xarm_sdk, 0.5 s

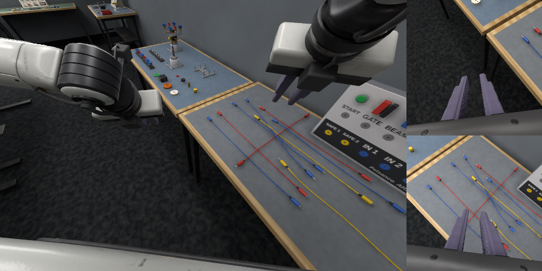R 451 -152 310, 53 -14 -84, -24 -97 0, 24. L 451 205 197, 54 13 -83, 24 -97 0, 24. Base. Head 6 49. Camera 146 8 508, 65 7 -76, 10 -99 0
right.set_servo_cartesian([451.1, -151.5, 310.5, 179.8, -33.0, -14.0])
right.set_gripper_position(157)
left.set_servo_cartesian([451.3, 205.1, 197.3, 179.8, -33.5, 14.2])
left.set_gripper_position(157)
base.move(0.0, 0.0, 0.0)
head.move(5.8, 49.5)

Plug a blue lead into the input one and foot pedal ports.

right.set_servo_cartesian([451.1, -153.6, 309.7, 179.8, -33.0, -14.1])
left.set_servo_cartesian([452.6, 203.3, 196.9, 180.0, -33.4, 14.2])
base.move(35.8, -2.6, -9.7)
